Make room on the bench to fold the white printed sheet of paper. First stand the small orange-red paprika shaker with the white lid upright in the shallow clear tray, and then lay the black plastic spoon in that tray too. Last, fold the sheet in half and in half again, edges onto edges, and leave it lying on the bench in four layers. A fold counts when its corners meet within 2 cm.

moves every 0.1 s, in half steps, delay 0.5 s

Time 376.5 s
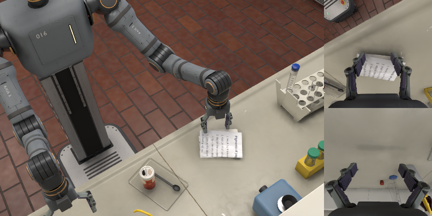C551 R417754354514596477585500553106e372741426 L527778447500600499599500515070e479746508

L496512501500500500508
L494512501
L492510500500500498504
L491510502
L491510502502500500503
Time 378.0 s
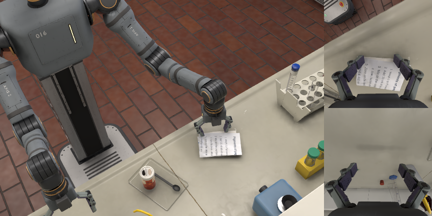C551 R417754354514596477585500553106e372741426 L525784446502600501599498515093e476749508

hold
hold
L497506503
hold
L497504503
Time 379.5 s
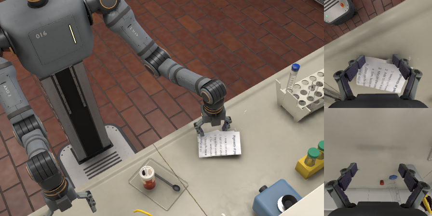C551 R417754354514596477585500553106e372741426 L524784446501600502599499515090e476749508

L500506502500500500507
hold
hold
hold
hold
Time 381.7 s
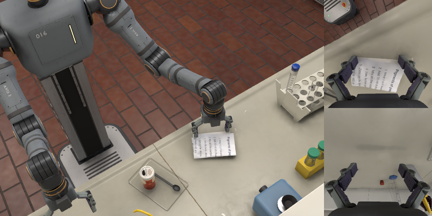C551 R417754354514596477585500553106e372741426 L523785446499600501599501515105e476749508

hold
L500498502
L502486502500500498497
L503478503498500498496
L503470505494502499490
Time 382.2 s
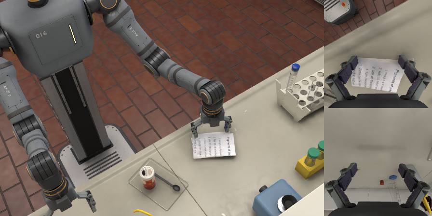C551 R417754354514596477585500553106e372741426 L523785446500600501599500515106e475750508

L505460505488504499500
L507452506480506499505
L507448506466510498500
L503450505453514500500
L495454503443518499500
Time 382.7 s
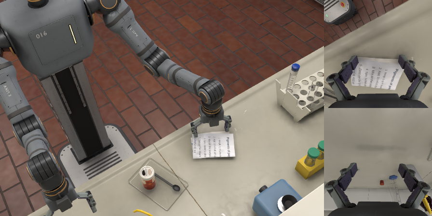C551 R417754353514596477585500553106e372741426 L523784446501600501599499515105e475750508

L489460502441520499500
L485468501447518498500
L486476499459514499500
L490484500475508501500
L494490499487504501500
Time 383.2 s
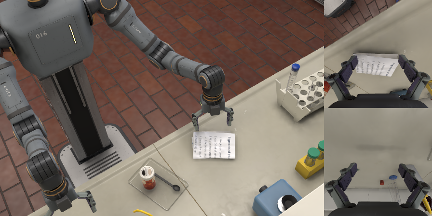C551 R417754353514596477585500553106e372741426 L525774447502598479600500508106e483748525

hold
hold
L498498502
hold
hold
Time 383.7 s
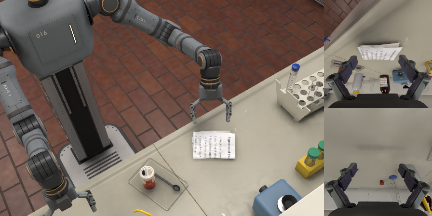C551 R417754354514596477585500553106e372741426 L523769447500587451600499498106e488743544

L501498494502488502472
L505498487505476505500
L512498476510456510500
L518498467515440514500
L521496462517428516500
L521496460519424517500
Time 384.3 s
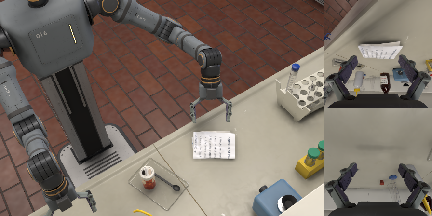C551 R417754354514596477585500553106e372741426 L523769447499587450600500498106e488742545

L521496460519422517500
L521496460519424517500
L519496459519422517500
L519496459519424517500
L519496459519422517500
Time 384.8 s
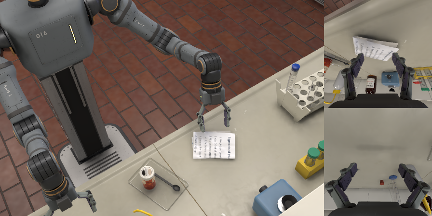C551 R417754354514596477585501553106e372741426 L526769442507590457595507529078e484748531

L521496462519424517500
L520504468517428516500
L518514473515436514500
L516528485512448509500
L512538492509462506500
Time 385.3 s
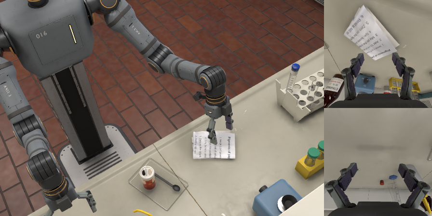C551 R417754354514596477585500553106e372741426 L531769433513596476564510576078e479746507

L508542500505476503500
L504542501502486502500
L502536502
L497532503
L497524503
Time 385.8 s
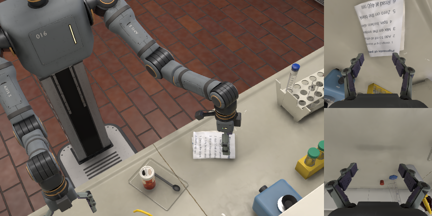C551 R417754353514596477585500553106e372741426 L536771426509599494519504598078e480733490

L497514503500500500495
hold
L499500506500500500490
L498498508496500499500
L498498510492500500490
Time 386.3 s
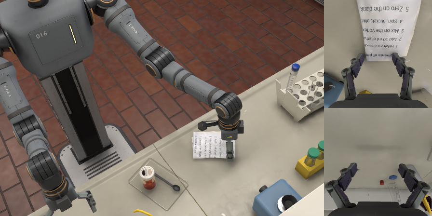C551 R417754354514596477585500553106e372741426 L537780425507600498507502600078e480731488

L499498512488500499500
L499498512485500501492
L499496512485500501500
L499496512485500503493
L499498512485500501500
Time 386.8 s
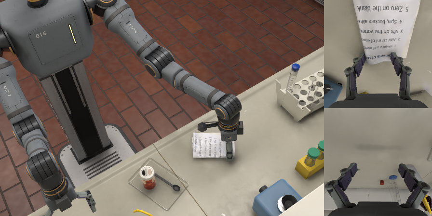C551 R417754354514596477585500553106e372741426 L537781426507600498507502600069e480732488

L499498512487500501500
L498500510490500500500
hold
hold
hold
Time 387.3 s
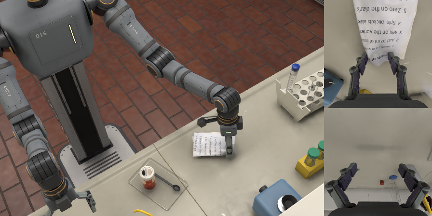C551 R417754354514596477585500553106e372741426 L537779428507599488507511599054e480738496

hold
L498502498502500500510
L499502494502500500520
L498502489504500501500
L497504487504500501525
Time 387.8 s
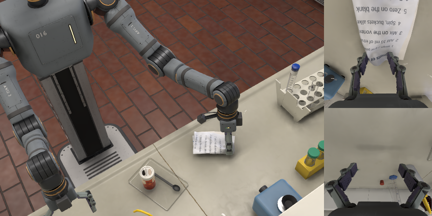C551 R417754354514596477585500553106e372741426 L537779429507598483507517598053e481740499

L497502485504500499500
L497500485504500499507
L496498489504500499500
L498492491506500499505
L497486495507500497500
L496476499506500491505
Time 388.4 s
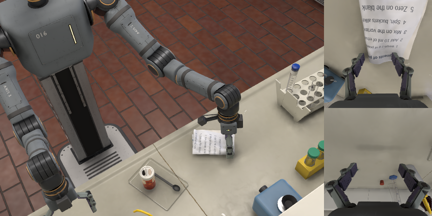C551 R417754354514596477585500553106e372741426 L537780427506599485507514599081e480738496

L492462508508500481500
L486450517512500472500
L483448521513498470500
L483458519511498472500
L489472514506498481500
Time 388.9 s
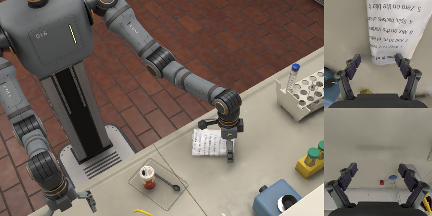C551 R417754354514596477585500553106e372741426 L537779424506599489507510599092e480735491

hold
L497494505
hold
hold
hold
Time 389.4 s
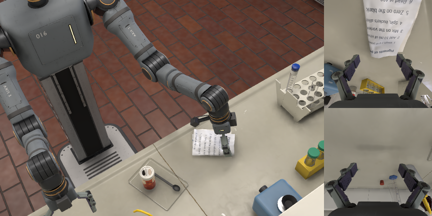C551 R417754354514596477585500553106e372741426 L535771427523597496507502600096e475740491

L503508507500500510510
L507520514497500524500
L513536523496502538500
L516544528494502546500
L513546523496502538500
L507544516
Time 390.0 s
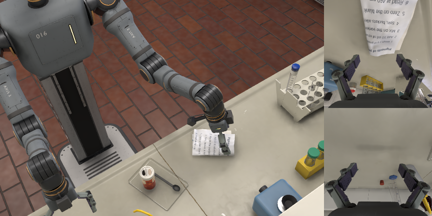C551 R417754354514596477585500553106e372741426 L534769428527596498507500600096e473741491

L498536508498500508500
L495526503
L495518503
L498516502
L498512502
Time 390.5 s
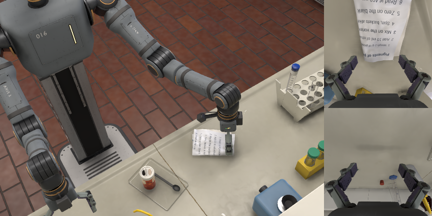C551 R417754354514596477585500553106e372741426 L537777431504600496508504600106e481735494

L498508502500500500496
L497502503
L497498505500500500492
L499498506
L499500506498500502492
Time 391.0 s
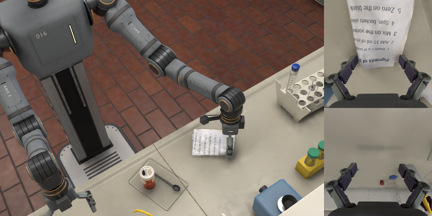C551 R417754354514596477585500553106e372741426 L537783432500600495507505600106e482736495

L499500506
L498500508
hold
hold
hold
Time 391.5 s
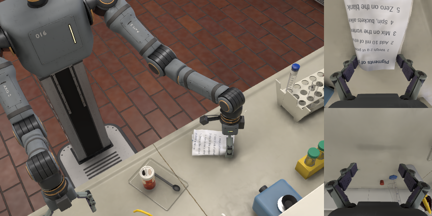C551 R417754354514596477585500553106e372741426 L537783433500600496507504600098e482735495

L498504500498500500505
L497506497498500500508
L497506495
L497506497496500499500
L498498500492500500500
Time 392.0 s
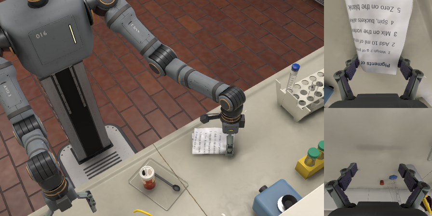C551 R417754354514596477585500553106e372741426 L537783433500600495507505600093e482736496

L498492502484500500500
L500490502479500501500
L499488504477500503500
L499490504477500501500
L499490504481500502500
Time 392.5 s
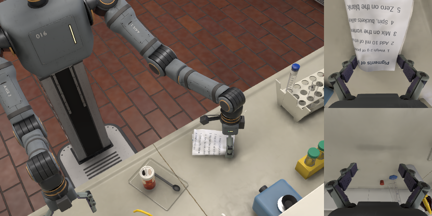C551 R417754353514596477585500553106e372741426 L537784433500600494507506600103e482736496

L498492502485500501500
hold
hold
hold
L498496500500500500503
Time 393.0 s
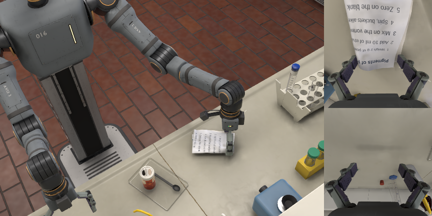C551 R417754354514596477585500553106e372741426 L537782433499598482507518598102e483740502

L497494497502500500500
L497492493510500500500
L496490491516500500500
L496484489519500498500
L496478491519500496500
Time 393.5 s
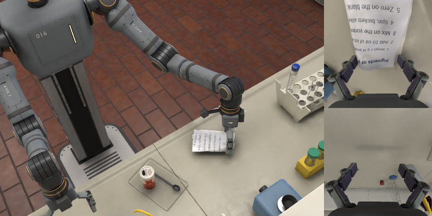C551 R417754354514596477585500553106e372741426 L537781433499597477507523597102e483741505

L493472494516500491500
L492468500513498487500
L489470504510498484500
L490476508506498483500
L490484506
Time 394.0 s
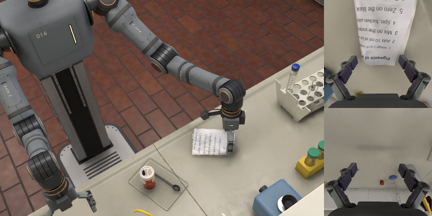C551 R417754354514596477585500553106e372741426 L537780431499599484507516598106e483738499

L495490505502500492500
hold
hold
hold
L501504504490500506500
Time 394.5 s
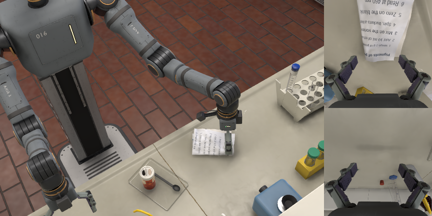C551 R417754354514596477585500553106e372741426 L536775431507599493507506600106e480738495

L505510507479502512500
L510520512469502518500
L511526515465502521500
L508524512472502516500
L502522509
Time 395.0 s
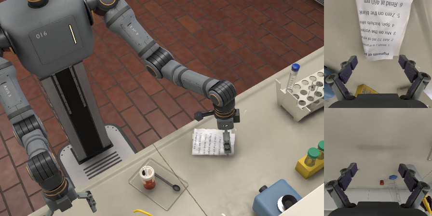C551 R417754354514596477585500553106e372741426 L535774431511599494507505600106e479739495

L499518504
L498516502
L498512500504500499500
L496508499508500500495
L496506501513500499500
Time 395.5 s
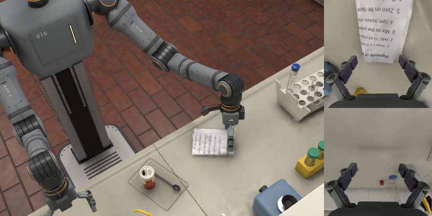C551 R417754354514596477585500553106e372741426 L538779433499597474507526596106e484741506

L497504503513500499490
L497502505513500499500
L499502506511500498490
L499500506508500500500
L498500508506500499493
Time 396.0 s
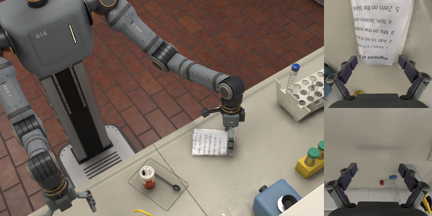C551 R417754354514596477585500553106e372741426 L538782433498597476507524597106e484741506

L498500508506500499500
L499500506506500499494
L499500506509500498500
L499500506511500498496
L497500505513500499500
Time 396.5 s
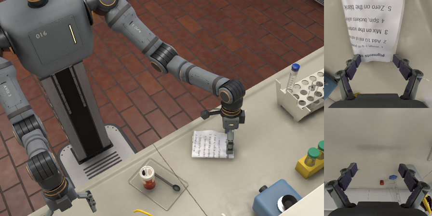C551 R417754354514596477585500553106e372741426 L538782434499599484507516599091e483740502

L497500505513500499500
L497500503513500499500
L498500502511500498500
L498502502510500500500
L498504502508500500500
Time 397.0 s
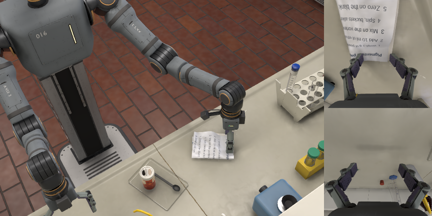C551 R417754354514596477585500553106e372741426 L538782435500600491507509599080e483738500

L497506503506500499500
hold
L499506504504500499500
hold
hold
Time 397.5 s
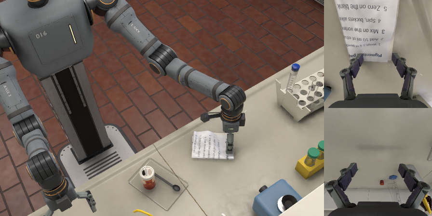C551 R417754354514596477585500553106e372741426 L538782435500600499507501600081e482736496

hold
L499502504509500498500
L497498503513500497500
L497496503517500496500
L497496503518500494494
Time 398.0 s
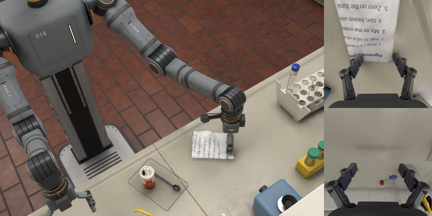C551 R417754354514596477585500553106e372741426 L538782435500600500507500600082e482735494

L498494502516500493500
L497496497512500494488
L497496495
L497498495504500499487
L497498495504500499500
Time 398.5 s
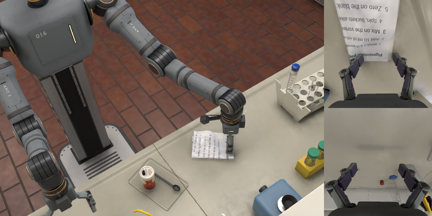C551 R417754354514596477585500553106e372741426 L538781435502600506507494600082e482733492

L497498493504500499489
L498496491
L496498491502500500488
L496498491500500500500
L495498493498500500500
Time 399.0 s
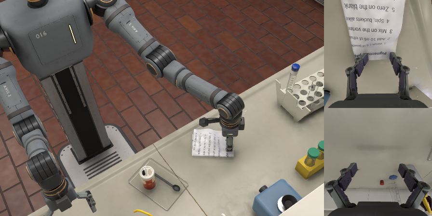C551 R417754354514596477585500553106e372741426 L538780433504599512507488599063e481729488

L497500495494500499500
L498500500490500500500
L499502504485500501500
L499504506484500500500
L497504505484500500500
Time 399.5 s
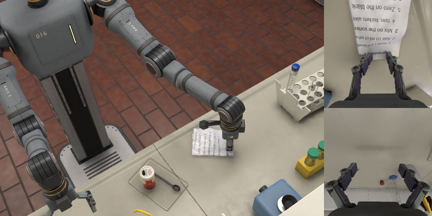C551 R417754354514596477585500553106e372741426 L537780431504599513507486599046e481726485

L497504503485500501500
L497502503485500501500
L499500504483500502500
L499498504477500503500
L499496506470500504500
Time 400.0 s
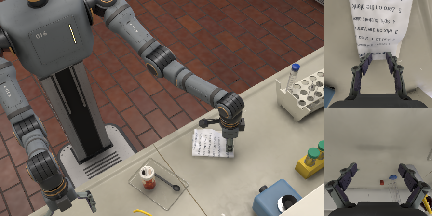C551 R417754354514596477585500553106e372741426 L537780431504600505507495600046e481730488

L499496506465500502500
L498496508465500502500
L497496505473500502500
L497498503481500502500
hold
